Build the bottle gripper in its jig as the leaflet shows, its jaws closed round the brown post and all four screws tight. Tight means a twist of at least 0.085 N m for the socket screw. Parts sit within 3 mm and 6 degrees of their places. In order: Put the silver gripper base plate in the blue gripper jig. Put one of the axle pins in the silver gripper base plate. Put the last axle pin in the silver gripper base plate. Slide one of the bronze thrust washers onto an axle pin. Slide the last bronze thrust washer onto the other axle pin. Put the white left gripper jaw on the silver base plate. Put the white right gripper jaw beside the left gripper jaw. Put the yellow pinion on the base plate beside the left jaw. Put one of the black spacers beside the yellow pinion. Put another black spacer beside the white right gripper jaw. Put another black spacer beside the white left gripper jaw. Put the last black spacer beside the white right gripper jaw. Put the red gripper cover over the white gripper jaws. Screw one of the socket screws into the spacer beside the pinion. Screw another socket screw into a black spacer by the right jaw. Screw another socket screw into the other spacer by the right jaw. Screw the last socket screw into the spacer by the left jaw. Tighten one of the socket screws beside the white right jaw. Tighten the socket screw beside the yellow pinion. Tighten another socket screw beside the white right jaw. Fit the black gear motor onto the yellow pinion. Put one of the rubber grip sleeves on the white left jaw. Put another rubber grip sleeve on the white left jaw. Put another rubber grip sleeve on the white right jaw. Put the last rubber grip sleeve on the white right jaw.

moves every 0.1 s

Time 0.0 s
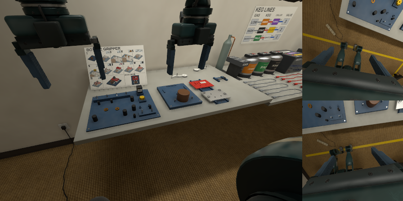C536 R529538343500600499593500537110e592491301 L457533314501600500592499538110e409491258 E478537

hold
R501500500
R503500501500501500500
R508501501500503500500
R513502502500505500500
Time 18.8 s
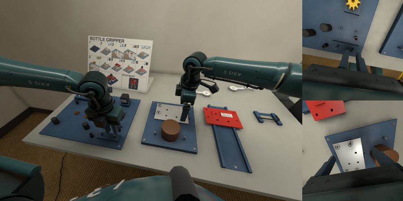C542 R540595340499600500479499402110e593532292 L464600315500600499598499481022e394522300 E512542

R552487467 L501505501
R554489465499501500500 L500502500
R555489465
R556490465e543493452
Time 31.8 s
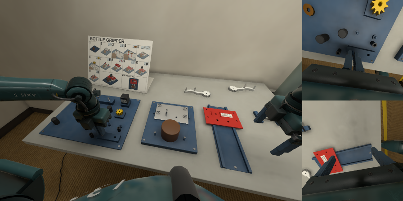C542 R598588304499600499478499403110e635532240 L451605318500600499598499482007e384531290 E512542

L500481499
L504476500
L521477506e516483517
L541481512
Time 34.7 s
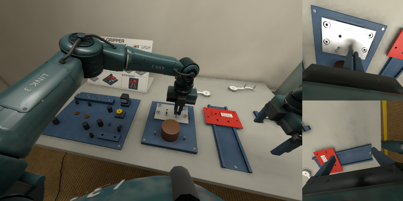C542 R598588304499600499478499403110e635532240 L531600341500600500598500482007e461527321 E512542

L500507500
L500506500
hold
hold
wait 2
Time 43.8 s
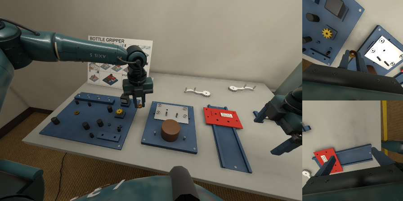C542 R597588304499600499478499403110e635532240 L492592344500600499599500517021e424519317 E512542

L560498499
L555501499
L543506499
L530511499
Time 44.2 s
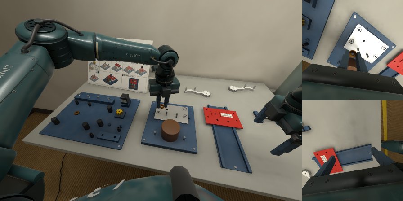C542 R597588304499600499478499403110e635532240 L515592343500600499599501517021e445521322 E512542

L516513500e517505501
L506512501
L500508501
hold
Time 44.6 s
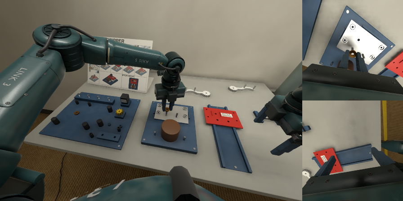C542 R597588304499600499478499403110e635532240 L519596343500600500599500517021e450523322 E512542

L500502500
hold
hold
hold
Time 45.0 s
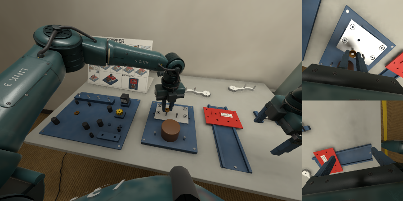C542 R598588304499600499478499403110e635532240 L519597343500600500599500517021e450523322 E512542

L500502500
L500504500
L500506500
L500506500
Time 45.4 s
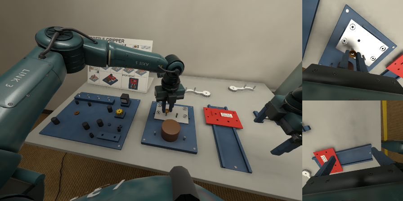C542 R598588304499600499478499403110e635532240 L519599343500600500599500517021e450524322 E512542

L500505500
L500503500
hold
hold
hold
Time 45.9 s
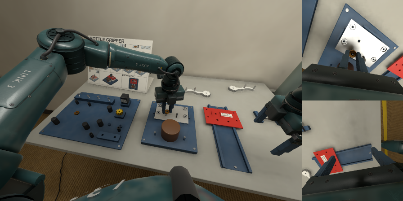C542 R598588304499600499478499403110e635532240 L519600343500600500599500517021e450525322 E512542

L500503500
L500507500
L500511500
L500513500
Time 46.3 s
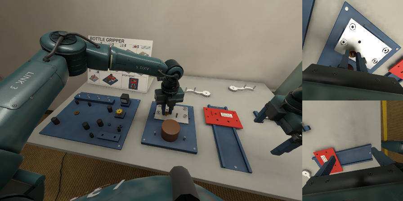C542 R598588304499600499478499403110e635532240 L519603343500600500599500517021e450526323 E512542

L500511500
L500507500
hold
hold
hold
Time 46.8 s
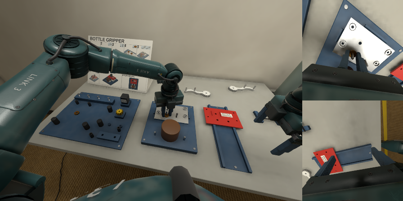C542 R598588304499600499478499403110e635532240 L519606343500600500599500517021e451528323 E512542

L500500500500500500511
hold
hold
hold
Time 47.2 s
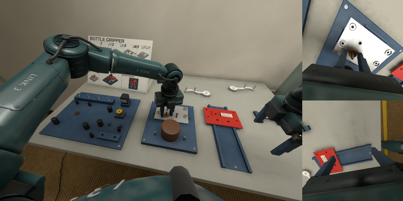C542 R598588304499600499478499403110e635532240 L519606343500600500599500517032e451528323 E512542

L500498500
L500493500
L498485500
L496475500
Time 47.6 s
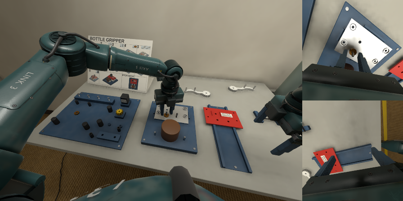C542 R597588304499600499478499403110e635532240 L519603343500600500599500517032e450526323 E512542

L488472501
L475476502
L460486503
L447495504e453493493
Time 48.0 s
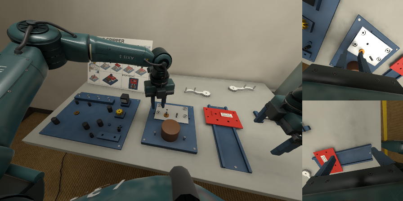C542 R598588304499600499478499403110e635532240 L506593344500600500599500517032e439521321 E512542

L440502505499500501506e448496489
L437504505e448500486
L437505505e447503482
L436505505500500500500e448505478
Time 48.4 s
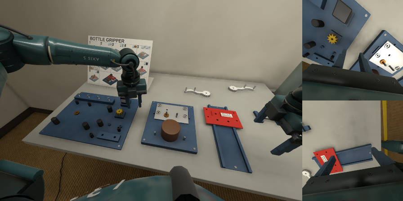C542 R598588304499600499478499403110e635532240 L479595346500600499599500517038e417520315 E512542

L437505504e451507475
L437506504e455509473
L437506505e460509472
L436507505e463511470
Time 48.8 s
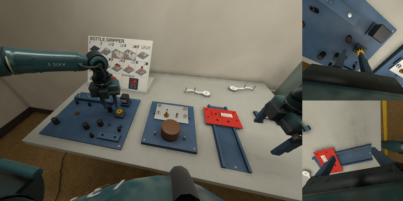C542 R598588304499600499478499403110e635532240 L455597347501600499599499517038e397524303 E512542

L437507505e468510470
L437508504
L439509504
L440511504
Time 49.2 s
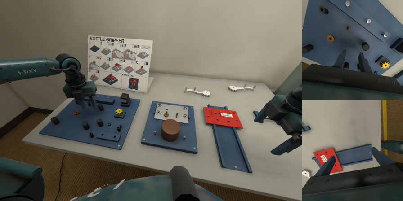C542 R598587304499600499478499403110e635532240 L425601349501600499599499516038e384529290 E512542

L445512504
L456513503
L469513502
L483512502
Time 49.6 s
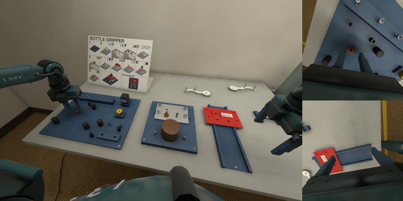C542 R598587304499600499478499403110e635532240 L408606350501600499599499517038e379533283 E512542

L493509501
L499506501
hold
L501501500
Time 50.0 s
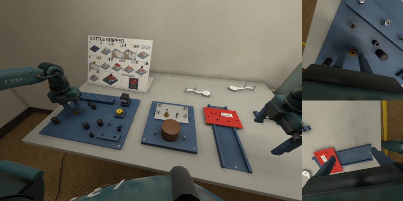C542 R598588304499600499478499403110e635532240 L407609350500600499599500517038e379534284 E512542

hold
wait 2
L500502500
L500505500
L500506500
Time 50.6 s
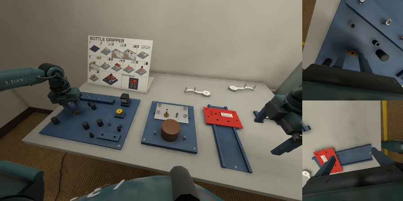C542 R598588304499600499478499403110e635532240 L407610350500600499599500517038e379534284 E512542

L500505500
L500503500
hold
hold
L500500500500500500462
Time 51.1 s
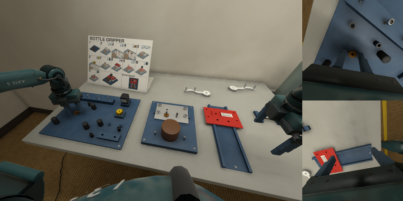C542 R598588304499600499478499403110e635532240 L407611350500600499599500517038e380534284 E512542

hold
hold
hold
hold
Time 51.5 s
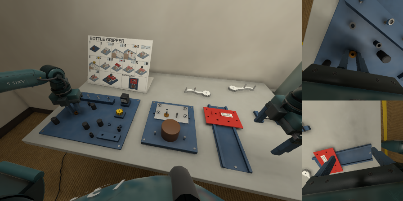C542 R598588304499600499478499403110e635532240 L407611350500600499599500517023e380534284 E512542

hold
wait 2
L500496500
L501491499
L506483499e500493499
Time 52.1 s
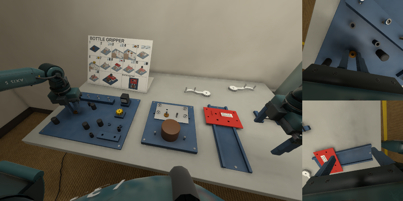C542 R598588304499600499478499403110e635532240 L407609350500600499599500517022e379534284 E512542

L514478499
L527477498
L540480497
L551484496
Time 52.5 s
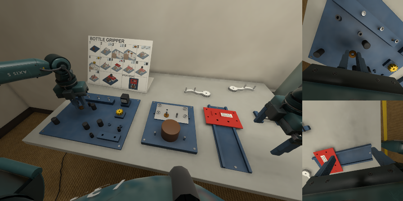C542 R598588304499600499478499403110e635532240 L418601349500600500599500517022e381531286 E512542

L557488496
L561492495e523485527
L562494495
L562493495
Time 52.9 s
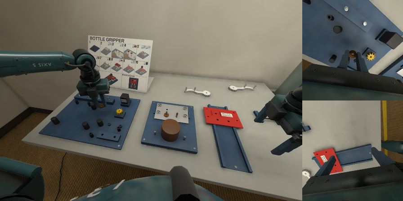C542 R598587304499600499478499403110e635532240 L447596347500600499599501517022e391525298 E512542

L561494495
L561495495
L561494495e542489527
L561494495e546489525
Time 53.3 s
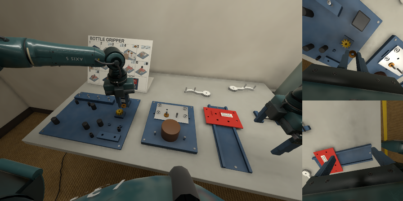C542 R598588304499600499478499403110e635532240 L470594346499600499599501517022e407521310 E512542

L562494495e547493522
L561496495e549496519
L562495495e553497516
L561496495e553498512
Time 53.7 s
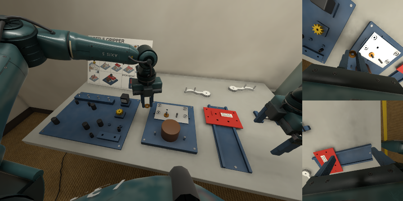C542 R598588304499600499478499403110e635532240 L500591344499600499599501517022e429518319 E512542

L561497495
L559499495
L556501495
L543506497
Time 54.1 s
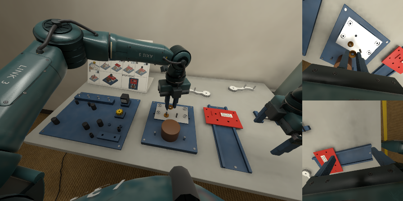C542 R597588304499600499478499403110e635532240 L522591342499600499599501517022e452520321 E512542

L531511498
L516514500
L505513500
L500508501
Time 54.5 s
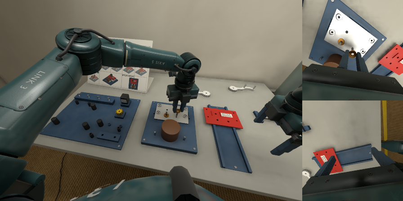C542 R597588304499600499478499403110e635532240 L531596341500600499599500517022e461524321 E512542

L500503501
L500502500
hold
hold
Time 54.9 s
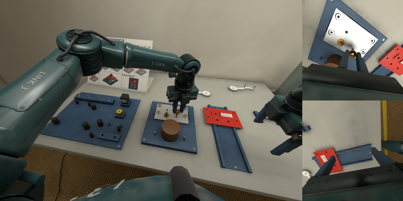C542 R598588304499600499478499403110e635532240 L531597341500600500599500517022e461525321 E512542

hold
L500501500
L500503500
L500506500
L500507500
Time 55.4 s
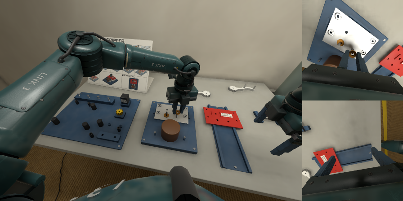C542 R598588304499600499478499403110e635532240 L531599341500600500599500517022e461526321 E512542

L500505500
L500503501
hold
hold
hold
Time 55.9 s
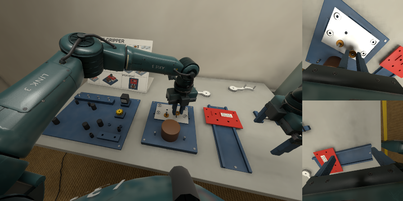C542 R598588304499600499478499403110e635532240 L531600342500600500599500517022e461527321 E512542

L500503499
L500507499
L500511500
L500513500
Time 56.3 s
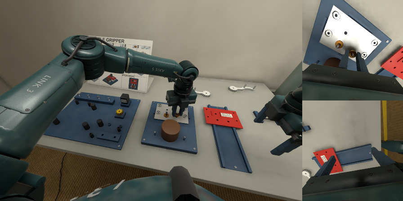C542 R598588304499600499478499403110e635532240 L531603341500600500599500517022e461528322 E512542

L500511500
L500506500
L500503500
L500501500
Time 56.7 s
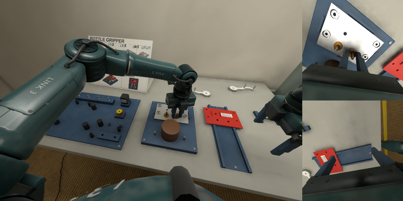C542 R598588304499600499478499403110e635532240 L531606341500600500599500517022e462530322 E512542

hold
hold
L500500500500500500510
hold
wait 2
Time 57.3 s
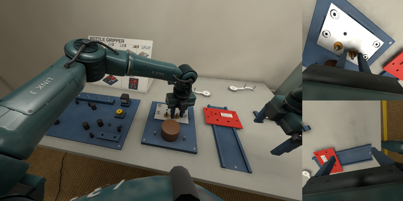C542 R598588304499600499478499403110e635532240 L531606341500600500599500517032e462530322 E512542

L500496500
L500488500e500491499
L500476500e498484498
L500464500e497479497
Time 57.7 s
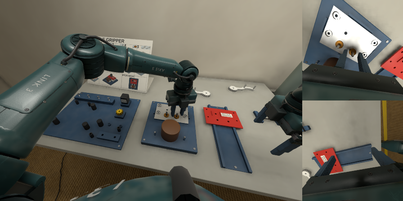C542 R598588304499600499478499403110e635532240 L531601341500600500599500517032e461526321 E512542

L500462500
L499470500
L500483500
L500493500
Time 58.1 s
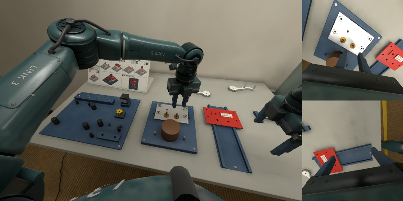C542 R598588304499600499478499403110e635532240 L531588341500600500599500517032e460520320 E512542

hold
hold
hold
B500499502
B499497509
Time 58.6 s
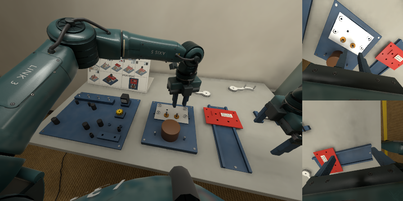C542 R598588304499600499478499403110e635532240 L531588341500600500599500517032e460520320 E512542

B498493519
B498489529
B497485538
B497481548
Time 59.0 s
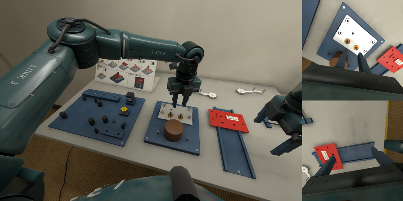C542 R598588304499600499478499403110e635532240 L531588341500600500599500517032e460520320 E512542

B496478556
B496476562
B495474569
B495472573
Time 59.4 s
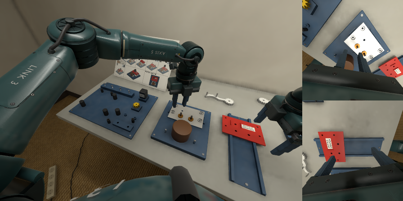C542 R598588304499600499478498403110e635532240 L531588341500600500599500517032e460520320 E512542

B495470578
B496468580
B496468582
B495469581
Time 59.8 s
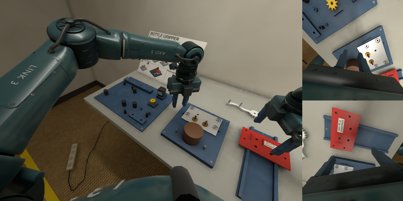C542 R597588304499600499478498403110e635532240 L531588341500600500599500517032e460520320 E512542

B495469580
B495470578
B495471574
B496474569
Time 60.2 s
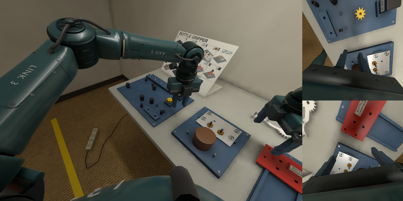C542 R597588304499600499478498403110e635532240 L531588341500600500599500517032e460520320 E512542

B496476562
B496479555
B497482547
B497485539
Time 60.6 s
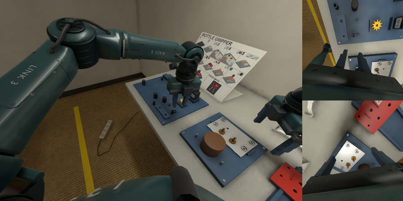C542 R597588304499600499478498403110e635532242 L531588341500600500599500517032e459520319 E512542

B498488530
B498492520
B499497510
hold
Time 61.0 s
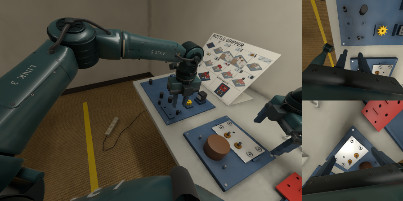C542 R597588304499600499478498403110e635532240 L531588341500600500599500517032e460520320 E512542

hold
hold
hold
E489500
